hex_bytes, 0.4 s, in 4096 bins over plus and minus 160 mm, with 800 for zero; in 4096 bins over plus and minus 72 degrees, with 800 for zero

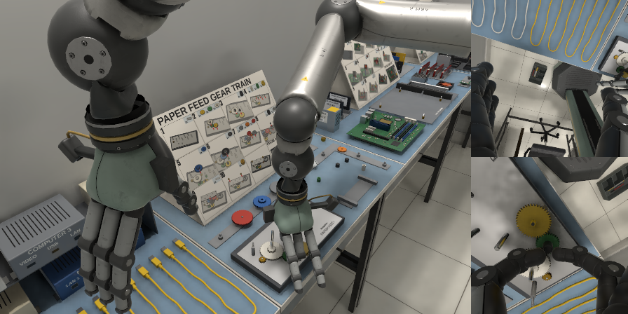R 89 581 505, 1 100 -5, 23 -5 -97, 6, tips 0 -13 129, 23 103 129, 0 11 131, -23 102 129. L -115 305 285, 0 100 0, 49 0 87, 126, tips 0 76 145, 23 -74 147, 0 -74 147, -23 -74 147. Base. Camera 1426, -3 55 84, 100 5 0

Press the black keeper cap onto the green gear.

807806823800800800FFF80083A7FD8008008008007CD801800800800800800800800800800000800800800800800800800800800800800800800800800
